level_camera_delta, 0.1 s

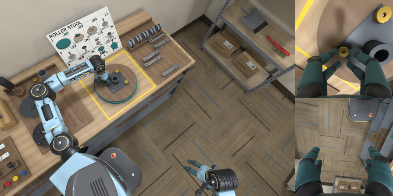R 309 813 -63, 0 100 0, -75 0 66, 112, tips 19 -66 131, 19 66 131, -19 66 131, -19 -66 131. L -202 1012 493, 0 100 0, 99 0 -11, 23, tips 19 19 131, 19 -20 131, -19 -15 131, -19 15 131. Base. Camera 1861, 8 93 35, 100 -9 0

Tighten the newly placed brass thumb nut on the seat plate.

R500500500 L494500502500541500484t500495498i500508498m500506497r500494497 B500500500
